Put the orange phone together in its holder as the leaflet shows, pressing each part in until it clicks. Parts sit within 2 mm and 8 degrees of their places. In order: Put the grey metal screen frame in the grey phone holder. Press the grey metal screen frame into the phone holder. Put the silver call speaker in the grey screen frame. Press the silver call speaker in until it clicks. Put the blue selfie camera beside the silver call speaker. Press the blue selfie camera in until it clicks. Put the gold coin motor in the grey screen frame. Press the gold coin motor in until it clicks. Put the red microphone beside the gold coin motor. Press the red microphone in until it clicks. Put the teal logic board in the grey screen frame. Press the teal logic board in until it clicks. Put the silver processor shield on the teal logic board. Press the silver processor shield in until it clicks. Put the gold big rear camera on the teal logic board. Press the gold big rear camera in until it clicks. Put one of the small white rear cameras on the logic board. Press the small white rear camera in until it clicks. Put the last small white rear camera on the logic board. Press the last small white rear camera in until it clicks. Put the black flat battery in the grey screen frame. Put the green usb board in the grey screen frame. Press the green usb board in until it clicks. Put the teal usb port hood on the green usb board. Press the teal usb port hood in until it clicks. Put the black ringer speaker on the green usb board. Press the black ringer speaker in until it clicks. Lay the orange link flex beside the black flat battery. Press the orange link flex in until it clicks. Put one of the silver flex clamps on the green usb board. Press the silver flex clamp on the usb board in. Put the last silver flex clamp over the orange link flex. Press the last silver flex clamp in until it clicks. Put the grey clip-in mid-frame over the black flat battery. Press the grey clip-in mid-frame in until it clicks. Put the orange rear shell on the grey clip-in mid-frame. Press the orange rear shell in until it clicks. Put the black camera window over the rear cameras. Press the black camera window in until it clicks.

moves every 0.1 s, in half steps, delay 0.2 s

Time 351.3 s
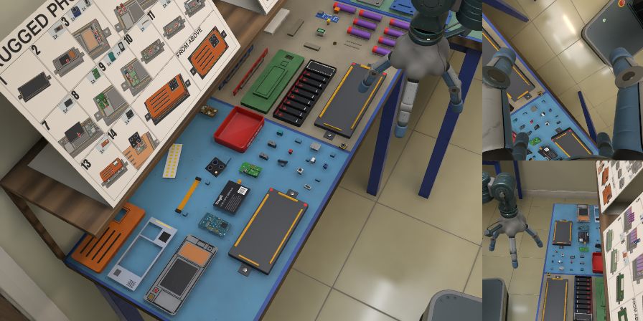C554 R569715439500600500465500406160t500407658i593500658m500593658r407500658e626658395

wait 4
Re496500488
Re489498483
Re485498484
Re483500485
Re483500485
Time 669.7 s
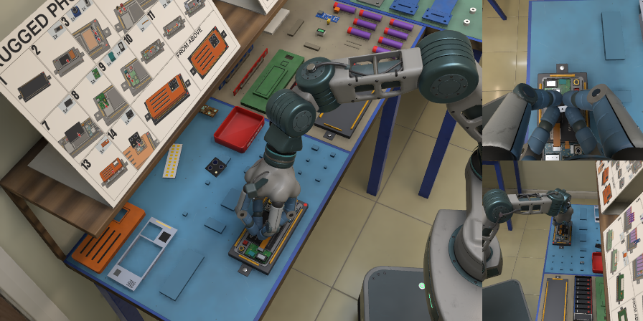C554 R491751384475587457471536589013t500486656i513500656m500518658r481500658e574677420

hold
hold
hold
R501504502
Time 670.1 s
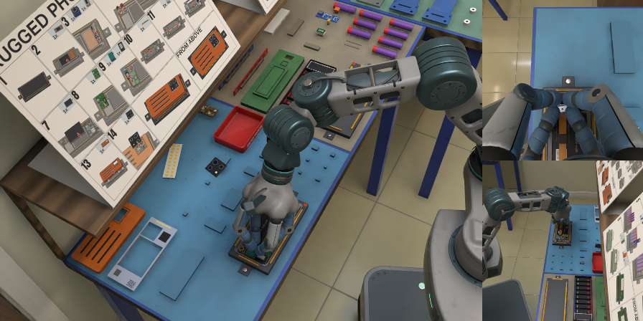C554 R491753378474587457470535589013t500486656i513500656m500518658r481500658e573678418

R503510501499498498500
R502510499
R500508500
R500506500
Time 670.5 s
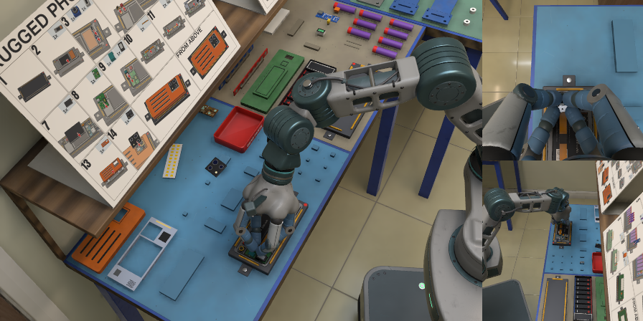C554 R491754379475587457470535589013t500486656i513500656m500518658r481500658e573678418

R500506500
hold
R500504500
R501504502
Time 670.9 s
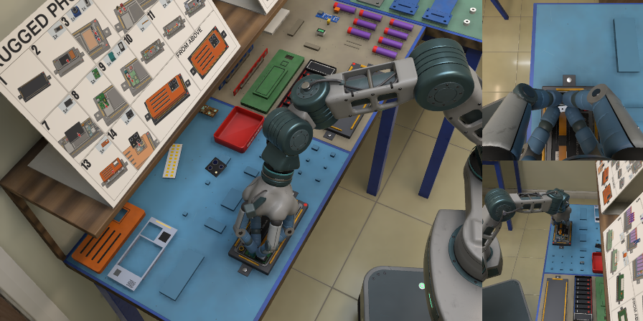C554 R491755378475587457470535588013t500486656i513500656m500518658r481500658e572679418

hold
hold
R502506499m500495498
hold
R500506500500500500500
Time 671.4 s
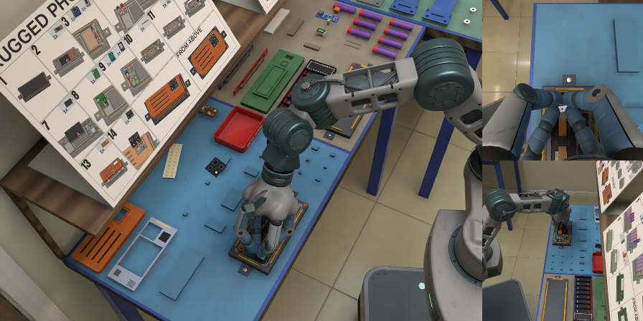C554 R491755378475587457469535588013t500486656i513500656m500518658r481500658e572679418

R500502500t500498501i502500501m500497499r504500498
R500500500t500494501i506500501m500501499r500500499
R500494500t500493501i509500501m500504499r497500499
R501486502t500493501i509500501m500505500r496500499
R500480500t500484501i517500501m500516500r485500500
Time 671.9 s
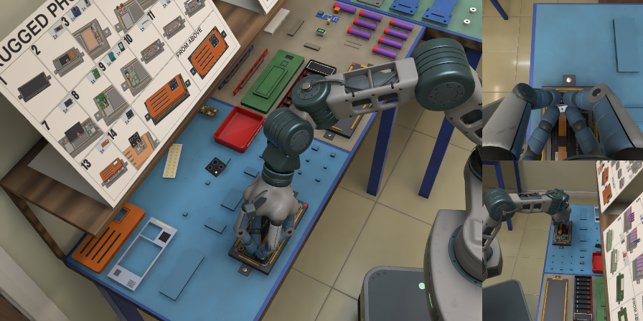C554 R491755378475587457469535588015t500484657i515500656m500518658r481500658e573679418

R499480498m500514500
R500484500t500491500m500510500
R501488502
hold
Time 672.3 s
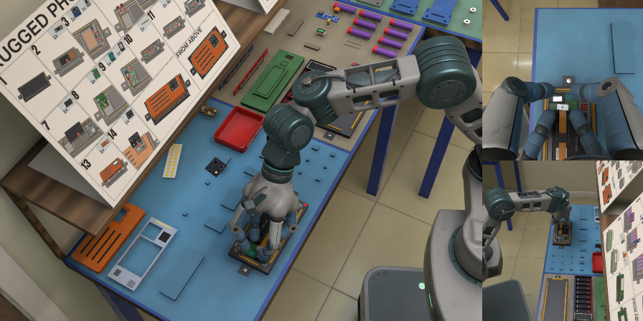C554 R491752378475587457469535588043t500468658i530500658m500531657r470500657e573678418

hold
hold
R510502478
R520504461
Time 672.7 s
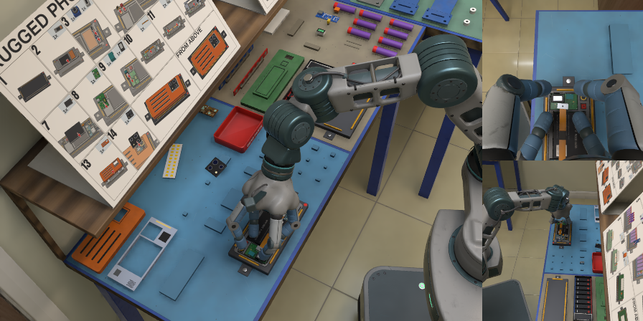C554 R491750379475587457470535588049t500466658i534500658m500534657r466500657e573677418

R517508469
R507512491
R500512500
R500508500
